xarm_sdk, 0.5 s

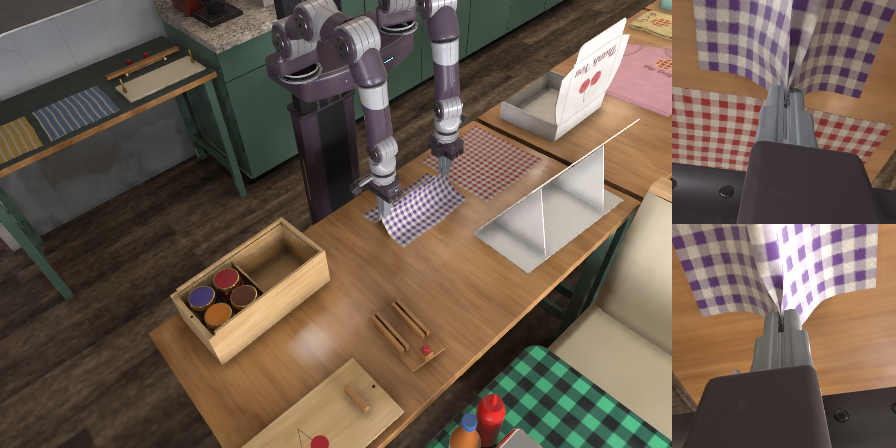R 432 -202 76, 0 -1 -100, 100 3 0, 2. L 425 46 78, 0 0 -100, -100 -4 0, 2. Base. Camera 1231 -856 1092, -60 36 -71, 60 79 -10
right.set_servo_cartesian([432.0, -202.3, 75.6, 179.8, 0.4, 91.6])
right.set_gripper_position(19)
left.set_servo_cartesian([424.5, 45.9, 78.1, -179.8, 0.1, -88.0])
left.set_gripper_position(19)
base.move(0.0, 0.0, 0.0)

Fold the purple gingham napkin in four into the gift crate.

right.set_servo_cartesian([441.8, -201.4, 121.4, 180.1, 0.4, 91.5])
right.set_gripper_position(8)
left.set_servo_cartesian([435.6, 46.0, 124.1, -180.0, 0.2, -88.0])
left.set_gripper_position(7)
base.move(0.1, 0.0, 0.0)
